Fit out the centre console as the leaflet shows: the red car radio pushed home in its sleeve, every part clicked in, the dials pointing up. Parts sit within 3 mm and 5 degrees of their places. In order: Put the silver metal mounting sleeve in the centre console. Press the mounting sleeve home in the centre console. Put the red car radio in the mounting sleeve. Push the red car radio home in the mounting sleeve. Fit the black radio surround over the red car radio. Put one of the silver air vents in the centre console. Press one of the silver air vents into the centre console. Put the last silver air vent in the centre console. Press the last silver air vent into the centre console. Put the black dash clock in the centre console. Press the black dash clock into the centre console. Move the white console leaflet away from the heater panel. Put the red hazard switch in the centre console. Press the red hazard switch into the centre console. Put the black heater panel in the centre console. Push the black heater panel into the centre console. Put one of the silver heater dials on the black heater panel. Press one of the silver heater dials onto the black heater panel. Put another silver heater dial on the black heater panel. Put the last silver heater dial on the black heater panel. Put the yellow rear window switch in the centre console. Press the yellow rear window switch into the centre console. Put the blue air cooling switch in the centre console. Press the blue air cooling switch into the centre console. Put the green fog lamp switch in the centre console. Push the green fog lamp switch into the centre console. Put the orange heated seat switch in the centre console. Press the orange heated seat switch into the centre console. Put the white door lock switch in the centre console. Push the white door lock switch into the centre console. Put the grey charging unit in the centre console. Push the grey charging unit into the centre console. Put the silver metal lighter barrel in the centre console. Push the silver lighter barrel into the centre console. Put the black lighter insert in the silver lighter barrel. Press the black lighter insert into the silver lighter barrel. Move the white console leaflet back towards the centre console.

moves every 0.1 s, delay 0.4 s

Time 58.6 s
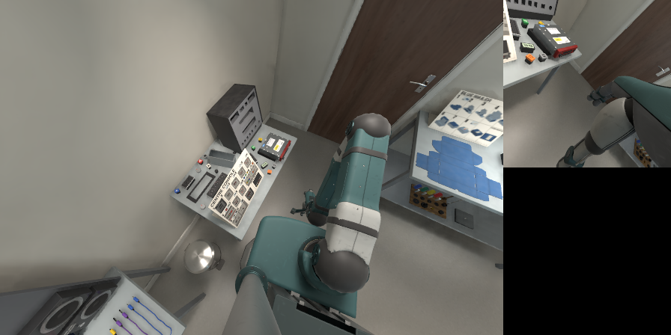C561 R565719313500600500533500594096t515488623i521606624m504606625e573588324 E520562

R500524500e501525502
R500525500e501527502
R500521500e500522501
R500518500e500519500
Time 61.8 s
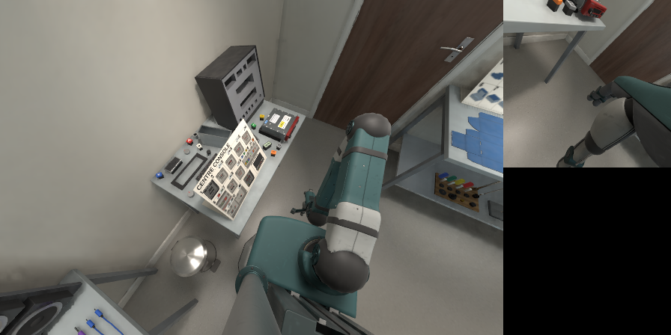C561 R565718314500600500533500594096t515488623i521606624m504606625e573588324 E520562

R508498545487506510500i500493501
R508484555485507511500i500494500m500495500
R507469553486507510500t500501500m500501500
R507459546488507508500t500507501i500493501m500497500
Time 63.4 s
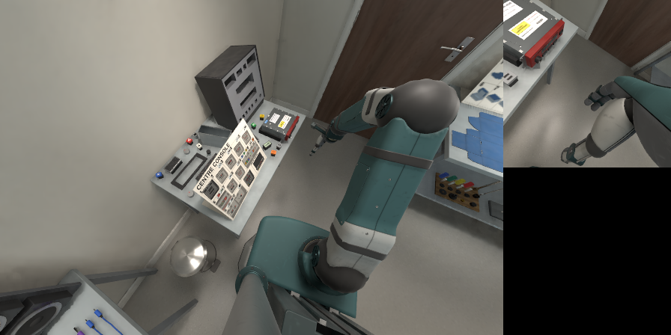C561 R575675374468592479556536574078t515500625i521593626m504593625e563551304 E520562

R462490543505498501500
R457494540505497501500
R451497536505496502500
R447500531505495502500
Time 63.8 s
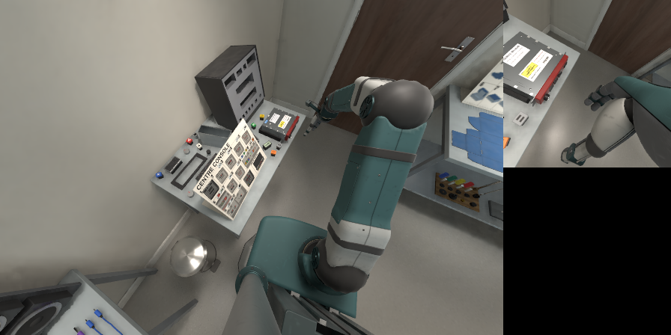C561 R567665395465592485557534575078t515500625i521593626m504593625e559554308 E520562

R444502527505495502500
R443505523505494502500
R441508519504494502500
R440509514504494502500
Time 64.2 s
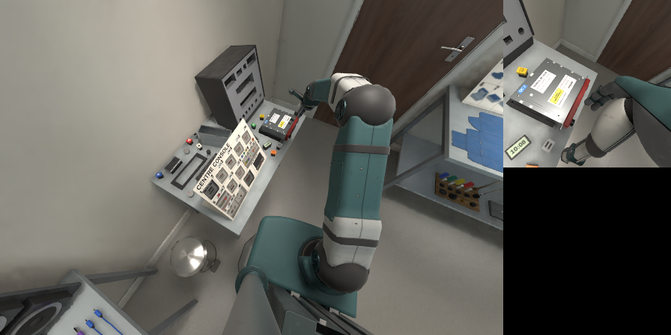C561 R548662412463592489552530580078t515500625i521593626m504593625e552561315 E520562

R439510510504493502500
R438510506504493502500
R438512504503493502500
R439513501503493502500
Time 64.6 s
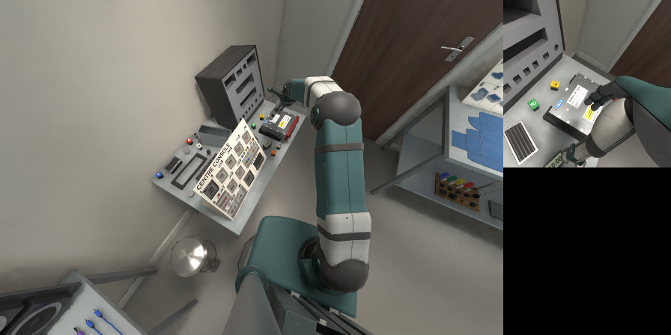C561 R524665421462592491545527585078t515500625i521593626m504593625e542569320 E520562

R438514498503493502500
R438514494503493502500
R439516491503492502500
R440516487503492502500
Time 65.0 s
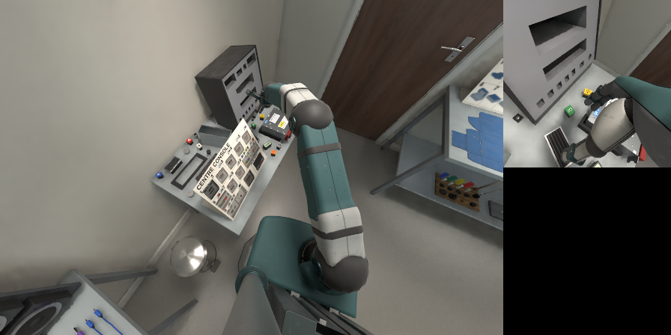C561 R498669424461592491535524591078t515500625i521593626m504593625e531576323 E520562

R444515485502493502500
R450513485502494502500
R456513487502495502500
R465510490502495501500m502504500
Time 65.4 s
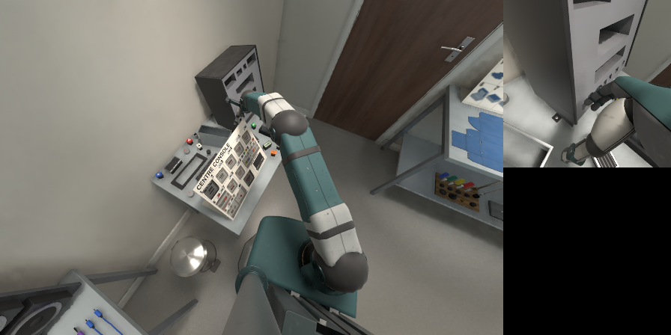C561 R473676421460591490523521595078t515500625i521593626m504593625e520584323 E520562

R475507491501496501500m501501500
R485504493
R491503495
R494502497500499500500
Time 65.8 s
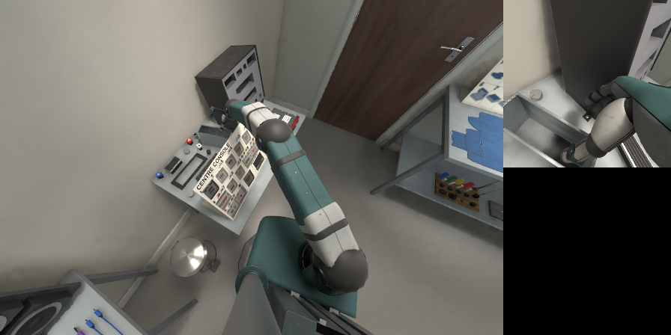C561 R453681415458590489515519597077t515500625i521593626m504593625e511590321 E520562

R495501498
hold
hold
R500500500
